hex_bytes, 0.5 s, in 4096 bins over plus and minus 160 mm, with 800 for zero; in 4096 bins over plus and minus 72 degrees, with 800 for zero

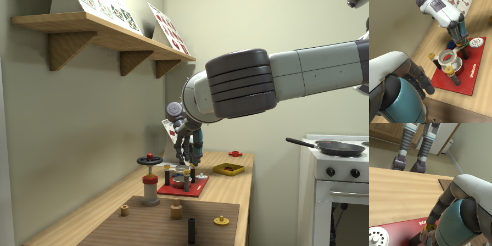R 39 344 1373, 0 100 0, 59 0 -81, 2, tips 25 43 152, 24 75 154, 9 56 79. L 18 267 1114, 0 100 0, 52 0 -85, 49, tips 21 -23 153, 30 -93 155, 6 -93 154. Base. Camera 457, 0 12 99, 100 1 0

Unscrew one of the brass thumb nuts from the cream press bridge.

8007FF827800800800F6B82476A82C7EF89382980080080080080080080080080095C800800800800800800800800800800800800
